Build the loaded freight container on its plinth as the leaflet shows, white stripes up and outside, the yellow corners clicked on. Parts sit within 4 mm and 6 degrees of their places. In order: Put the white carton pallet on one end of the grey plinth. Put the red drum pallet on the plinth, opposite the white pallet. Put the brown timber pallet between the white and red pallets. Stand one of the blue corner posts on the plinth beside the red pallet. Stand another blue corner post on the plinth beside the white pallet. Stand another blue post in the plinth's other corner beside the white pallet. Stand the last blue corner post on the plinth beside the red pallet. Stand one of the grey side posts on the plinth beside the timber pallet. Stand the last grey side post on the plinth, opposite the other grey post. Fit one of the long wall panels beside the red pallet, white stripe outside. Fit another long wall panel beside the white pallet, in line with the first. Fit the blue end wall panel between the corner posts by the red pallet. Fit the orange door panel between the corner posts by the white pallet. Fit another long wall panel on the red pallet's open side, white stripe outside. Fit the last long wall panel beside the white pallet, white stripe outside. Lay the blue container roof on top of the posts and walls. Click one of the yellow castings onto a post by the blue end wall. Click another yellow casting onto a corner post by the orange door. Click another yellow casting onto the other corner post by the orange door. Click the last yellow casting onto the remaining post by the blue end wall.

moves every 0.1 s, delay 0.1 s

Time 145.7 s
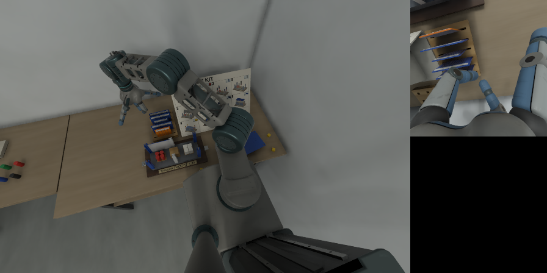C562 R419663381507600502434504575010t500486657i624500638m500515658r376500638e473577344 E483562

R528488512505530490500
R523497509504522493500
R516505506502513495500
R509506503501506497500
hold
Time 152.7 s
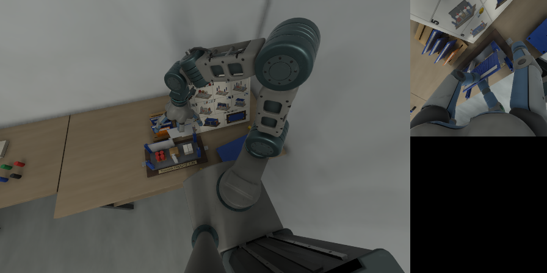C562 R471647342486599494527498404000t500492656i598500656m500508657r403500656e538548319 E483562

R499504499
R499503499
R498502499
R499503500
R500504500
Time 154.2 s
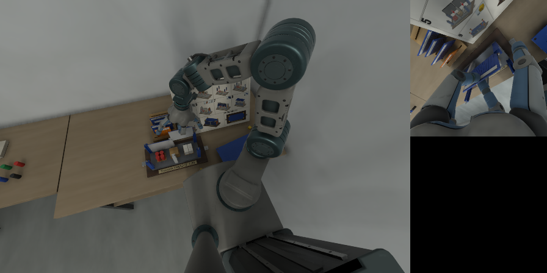C562 R471653342483598493527498404000t500492656i598500656m500508657r403500656e536549321 E483562

hold
hold
R502508501499500501500t500516490i499500500m500470477
R502516501499501502500t500513493m500474482
R502522501t500511494m500477484
R500524500t500510495m500479486
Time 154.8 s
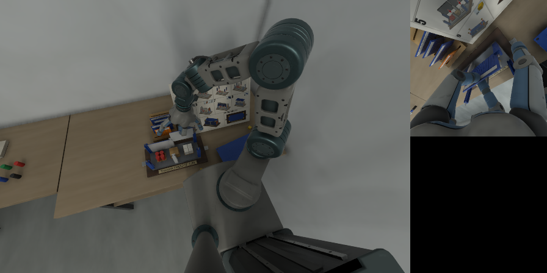C562 R472657342481598492526497404000t500491657i597500656m500508657r403500656e535550321 E483562

R500525500t500509496m500481488e488509506
R500523500t500508496m500482489
R501518500t500508496m500483490
R500513500t500507496m500484490
hold
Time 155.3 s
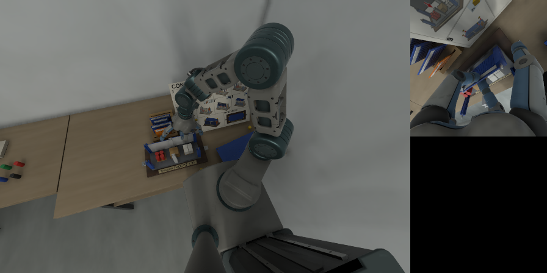C562 R472669342481598492526498404000t500491657i597500656m500508657r403500656e529553325 E483562

R501501500t500507497m500485491
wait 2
Rt500503498m500492496
Rt500500499m500499500
Rt500498500m500502500
R500501500t500496500m500504500
hold
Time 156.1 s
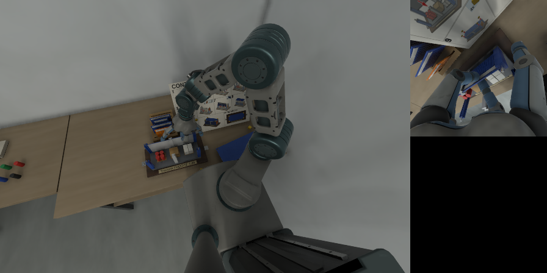C562 R472670342480598492526498404001t500489657i597500656m500510658r403500656e528554326 E483562

hold
Ri511500494m500502500r489500494
Ri515500492m500502500r485500492
Ri519500488r485500491
Ri517500489r486500490
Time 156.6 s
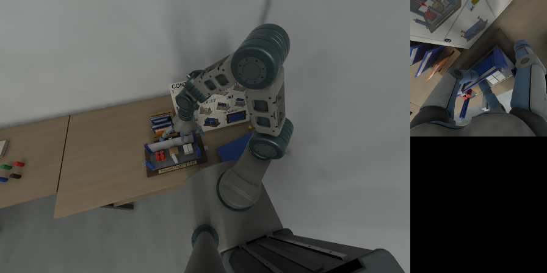C562 R472671342481598492526498404008t500486657i605500652m500513658r395500652e528554326 E483562

R501494500r488500491
R503484501i508500494r490500492
R496479504
R481482507r497500497
R463488510499499498500i502500498
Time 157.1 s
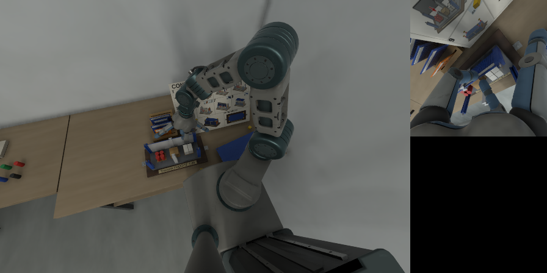C562 R472665343480598493526498403009t500486657i622500640m500514658r378500640e531552324 E483562

R449493514499499495500i501500499
R441494519499499494500
R439494522500499493500
R442495526500499493500
R445496528500499493500
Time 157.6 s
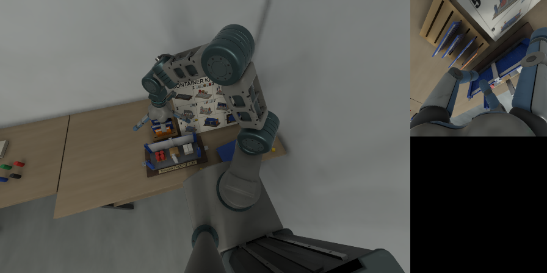C562 R446660351489599491527494404009t500486657i624500638m500514658r376500638e509558333 E483562

R453498529500499495500
R462499526500500497500
R476502521
R491508514501500500500
R500509507
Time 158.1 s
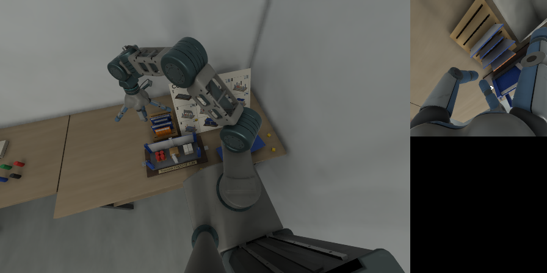C562 R424659365498599489527490404009t500486657i624500638m500514658r376500638e486570343 E483562

R502504503
hold
hold
hold
R506508501
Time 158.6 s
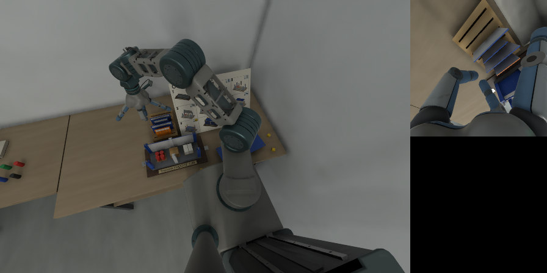C562 R424662367498600490528491404009t500486657i624500638m500514658r376500638e485571344 E483562

R511516503
R512519503
R511517503500500501500
R510516502
R510515503
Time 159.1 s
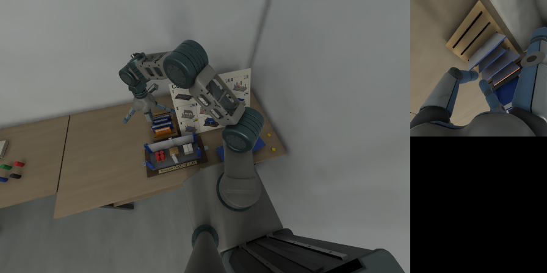C562 R429671369497599490528491404009t500486657i624500638m500514658r376500638e487572345 E483562

R509515503
R509513502
R506508501
hold
Rt500499500
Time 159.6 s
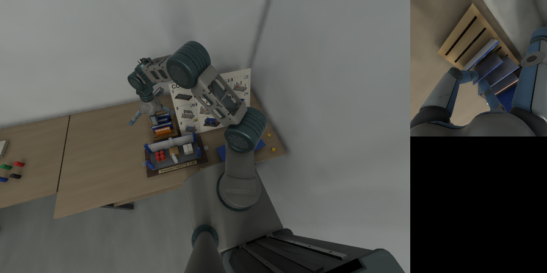C562 R433676369497599490528491404009t500486657i624500638m500514658r376500638e488574346 E483562

hold
hold
hold
Rt500503501m500495500
Rt500504501
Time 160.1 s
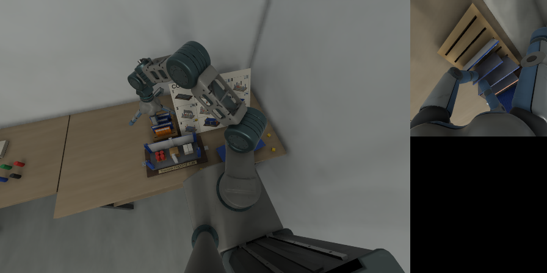C562 R433676369497599490528491404009t500486657i624500638m500514658r376500638e488574346 E483562

Rt500504500m500495500
Rt500506500m500495500
Rt500503498m500495497
Rt500507496i496500503m500489493r502500502
Rt500510493i493500506m500482488r506500505
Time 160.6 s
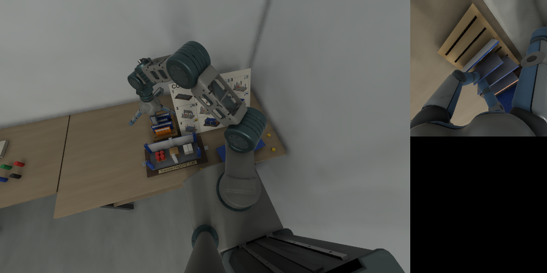C562 R433676369497599490528491404000t500490658i624500638m500510658r376500638e488573346 E483562

Rt500511493m500482489r507500506
Rt500511493i493500505r507500506
Rt500511494i493500505r507500505
Ri493500505r507500505
Ri493500505r507500505
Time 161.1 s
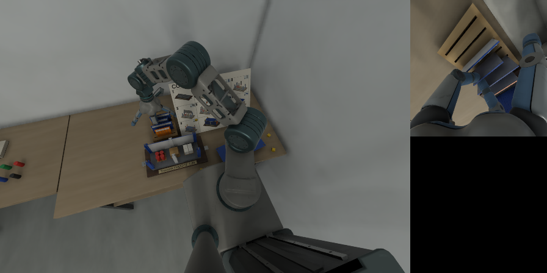C562 R433676369497599490528491404000t500491657i613500646m500509657r386500646e488574346 E483562

Ri493500505r507500505
R499498500t500513492i493500504m500479486r507500504
R495489499t500520487i494500504m500469477r503500502
R490480497t500522485i495500503m500467474r502500501
R488475496500500499500i495500502m500467474r503500501
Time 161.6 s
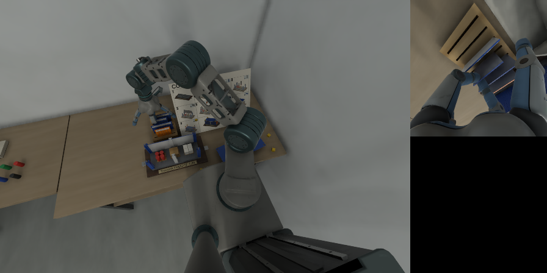C562 R431673369497599490528491404000t500492656i604500653m500508657r394500652e488573346 E483562

R487473496501502497500i498500501r502500501
R486471495504510495500i498500501m500467474r503500502
R486469491506519494500i497500501r504500502e490493484
R489468481506529495500e495489480
R493469472506536496500r501500500e499484476
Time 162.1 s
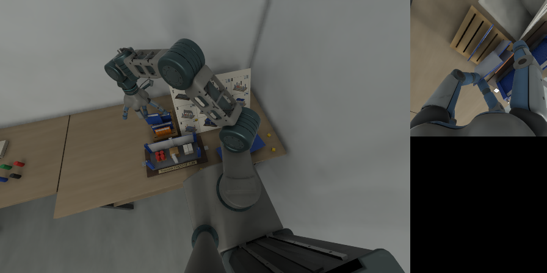C562 R425657366503600496508496400000t500492656i599500655m500508657r399500655e485569340 E483562

R498475466505539498500r502500500e506484477
R502482463503540501500
R506485463500541503500r503500501
R506487463498541504500
R507489461496540504500
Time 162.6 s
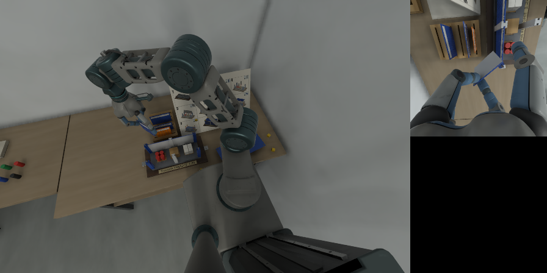C562 R424646347500600500438500422000t500492656i597500656m500508657r402500655e489561329 E483562

R509491460495538504500
R510489463495533502500
R509490469496525501500
R505500480497515500500
R503510491498508500500
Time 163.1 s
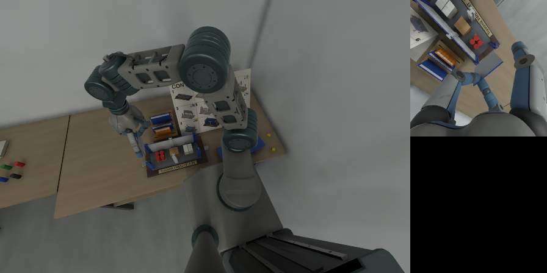C562 R429642328494600496404493471000t500492656i597500656m500508657r403500656e500553323 E483562

R501509497
R500503499499501500500
hold
hold
R500506500499499499500
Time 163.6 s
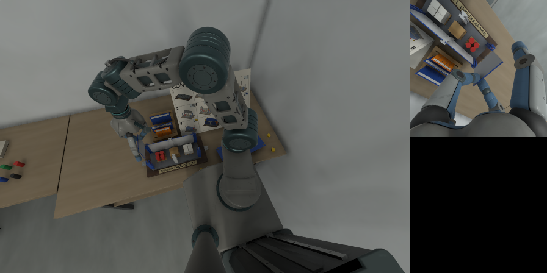C562 R429644327494600495404493475000t500492656i597500656m500508657r403500656e500554322 E483562

R500511499498499497500
R500509499
hold
hold
R500499500
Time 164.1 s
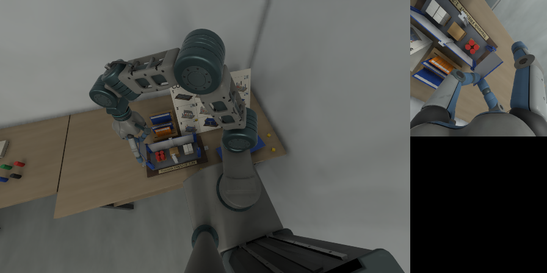C562 R429647326497600493404495474000t500492656i597500656m500508657r403500656e497555323 E483562

hold
Rt500521486m500466473
R500500500
R500502500
R500503500
R500504500
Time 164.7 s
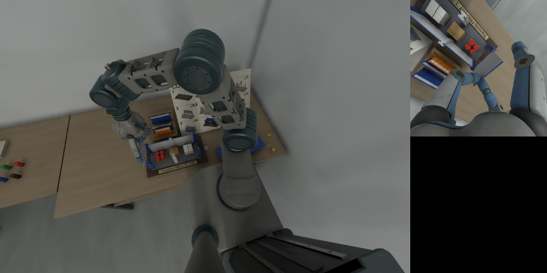C562 R429648326497600493404495474000t500492656i597500656m500508657r403500656e497555323 E483562

R500503501
R499503502
R500503502501500500500
R500503501
R501503499501500500500
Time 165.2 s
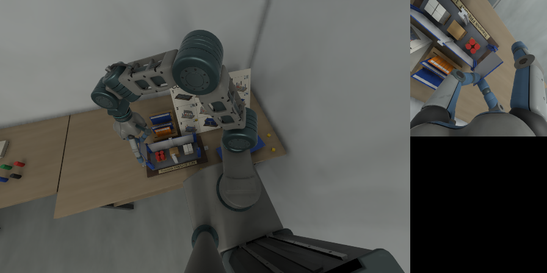C562 R429650327497600494404495474000t500492656i597500656m500508657r403500656e497555323 E483562

R503504499502500500500
R502504499502500501500
R500503498502500501500
R498503498502500500500
R497503497502500500500
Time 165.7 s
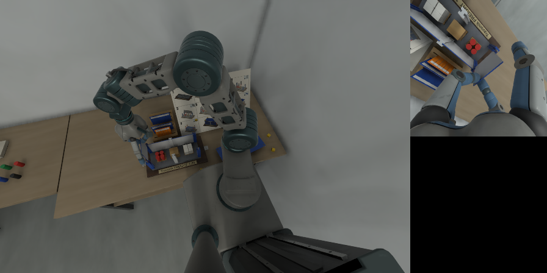C562 R429652326496600497404495474000t500492656i597500656m500508657r403500656e497555322 E483562

R498503498502500501500
R502503498
R503502499
hold
hold
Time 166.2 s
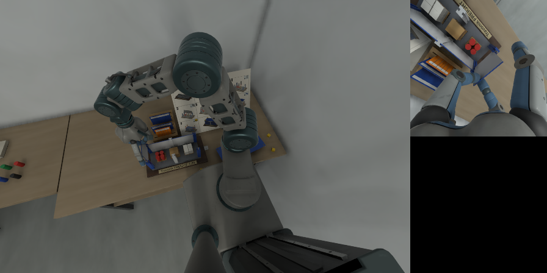C562 R429653326495600499404495473000t500492656i597500656m500508657r403500656e496555321 E483562

R500508499501500500500t500519489m500468476
R501516498502501500500t500515491m500473481
R501522498t500512493m500477484
R500524500t500511494m500480487
R500525500t500509495m500482488
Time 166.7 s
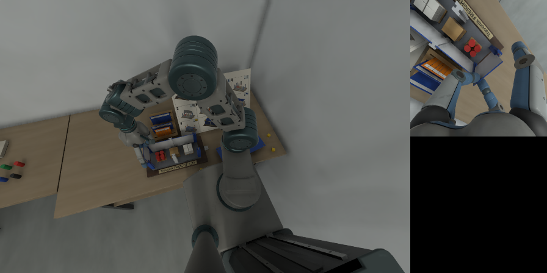C562 R429660325495600501403496474000t500491657i597500656m500508657r403500656e494557321 E483562

R500523500t500509496m500483490
R500518500t500508496m500484490
R500513500t500508496m500485491
R501506500t500507496
R501502500m500486492
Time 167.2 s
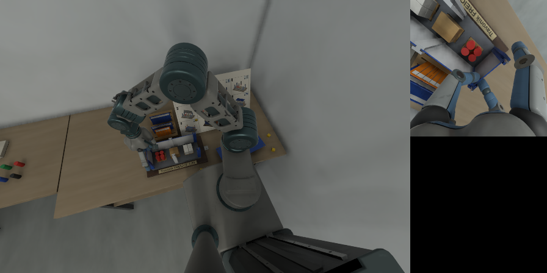C562 R429670325495600501403496474000t500491657i597500656m500508657r403500656e489560321 E483562

hold
Rt500507497
Rt500505498m500490495
Rt500502499m500497498
Rt500499500m500501500
R500501500t500497500m500503500
Rt500496500m500503500
hold
Ri508500496m500502500r492500496
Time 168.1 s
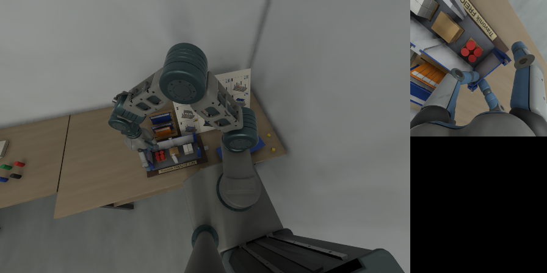C562 R429671325495600501403495474005t500488657i597500656m500512657r403500656e489560321 E483562

Ri517500490m500502500r486500492
Ri518500489r481500489
Ri517500489r485500490
R500498500t500499500i512500491r489500492
R501487500500502500500i508500494r491500493
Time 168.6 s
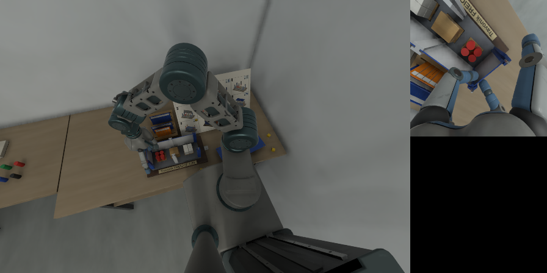C562 R429671325495600501403495474009t500486657i616500645m500514657r385500646e489560321 E483562

R502475502500507500500
R504470508501518500500i502500498
R505472515502529499500e515494501
R507480522502536498500i501500499r499500499
R509489528502540498500
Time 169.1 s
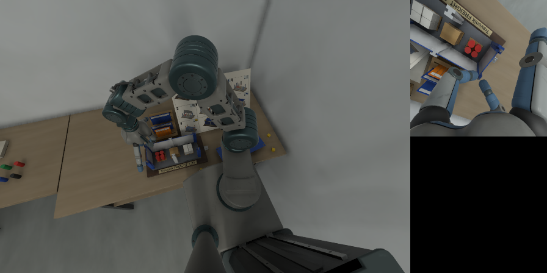C562 R431659329496600503400496499010t500485657i623500639m500514657r376500639e495557321 E483562

R509496531502541497500
R509499530502541497500
R510500530501541497500
R510500530501540497500
R509500530501537498500
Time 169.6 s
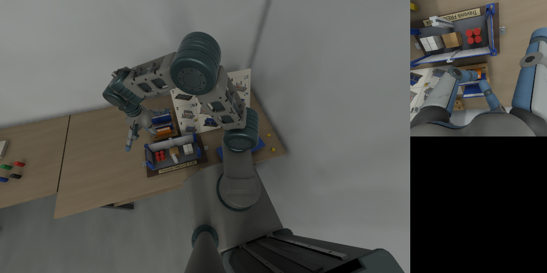C562 R436656344505600506427499568010t500485657i624500638m500514657r376500638e495557325 E483562

R509502528500531498500
R508508520500523498500
R505514511500515499500
R502511504500507500500
hold
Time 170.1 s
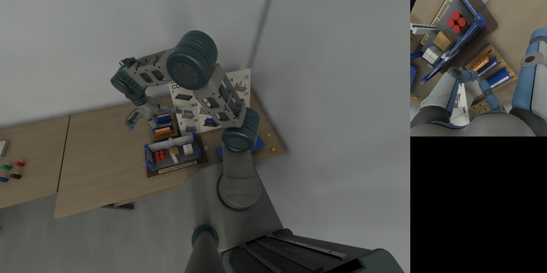C562 R441659356511599502471501596010t500485657i624500638m500514657r376500638e492560331 E483562

hold
hold
R501511499
R502522500
R503527500
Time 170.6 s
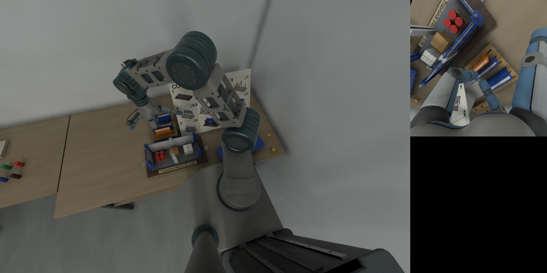C562 R441662357510599502472501596010t500485657i624500638m500514657r376500638e492561332 E483562

R504527501499500500500e495513506
R503524500
R502519500
R501510499
R501503500
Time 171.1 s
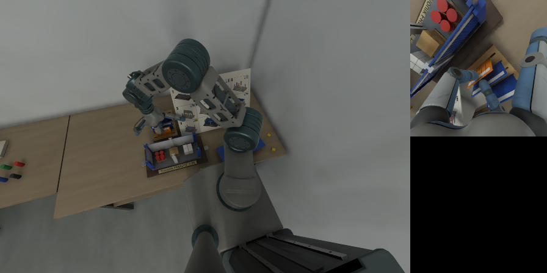C562 R442675356511599501472502596010t500485657i624500638m500514657r376500638e488566334 E483562

hold
hold
Rt500505500m500496500
R500500500
Rt500505500m500495500
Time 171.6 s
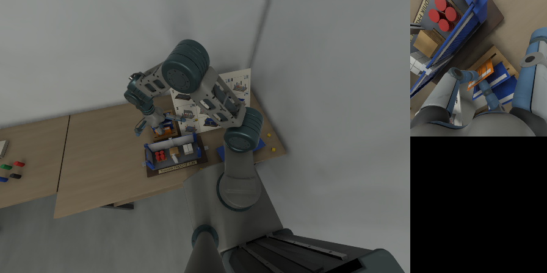C562 R443676357511599501472502596006t500488657i624500638m500513657r376500638e488566335 E483562

Rt500505500m500495500
Rt500502499m500497499
Rt500506496i498500502m500491494r502500502
Rt500510493i495500505m500484489r506500505
Rt500511493i493500506m500483489r507500506
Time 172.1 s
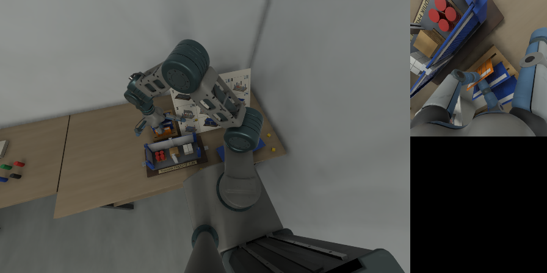C562 R443676357511599501472502596000t500491657i623500639m500510657r377500639e488566335 E483562

Ri493500506m500483490r507500506
R500498500t500513492i493500506m500480487r507500505
R500488500t500520487i493500505m500470478r507500505
R501477500500498500500t500521486m500467475r507500505
R509469499500491500500i496500503r507500505
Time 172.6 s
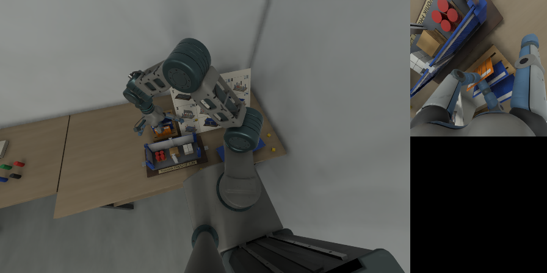C562 R443673357511599501472502596000t500492656i612500648m500509656r388500648e489565334 E483562

R519465498500483500500i494500504r507500505
R530463498500473501500r505500503
R537463497499465502500i498500501r501500501
R540466495499462501500i499500500r499500499
R539470493499461501500i499500501r500500499
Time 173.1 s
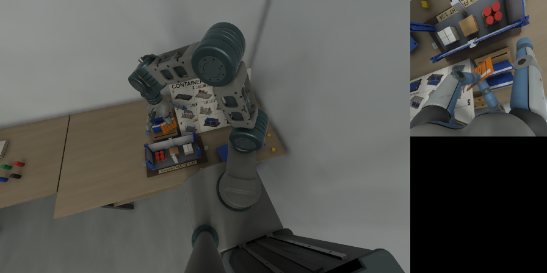C562 R456654355506600505432501574000t500492656i606500652m500508656r394500652e507555329 E483562

R537474489499461500500i496500502r498500499
R537478485498461500500
R538482479498461500500i499500500r503500501
R539487473498461500500i498500501r501500500
R538493469498466499500i497500502
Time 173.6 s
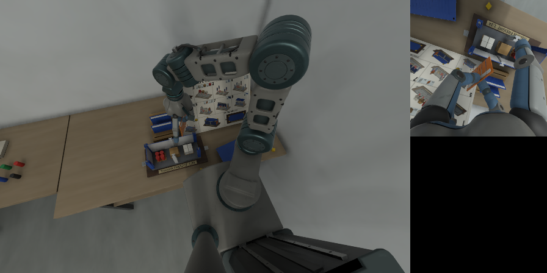C562 R476642347500600506400500510000t500492656i603500653m500508656r394500652e534547319 E483562

R533498470498473499500i496500502r504500502
R521506480498483499500
R511513490499491499500i499500500r506500503
R503510496i499500500r504500502
R501504499i498500501r504500502
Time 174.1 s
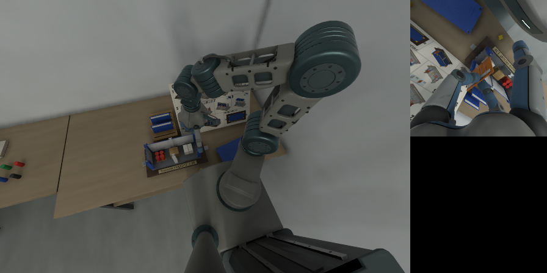C562 R489644336499600504404500473000t500492656i599500655m500508656r400500655e551547313 E483562

hold
hold
R499504500499500501500
R500508500498499501500
R500507500
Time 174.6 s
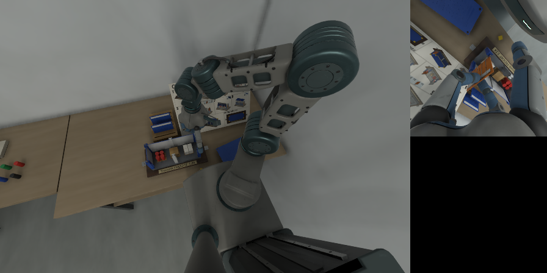C562 R488645336499600503404499473000t500492656i598500656m500508656r402500656e550547313 E483562

hold
hold
hold
R500500500
R500502501500501500500
R501503501
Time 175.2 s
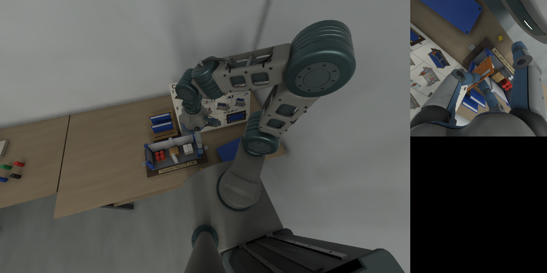C562 R488647336498600502404499473000t500492656i598500656m500508656r402500656e549547314 E483562

R500504500
R500503500
R499503502
R500503502
R500503501501500501500
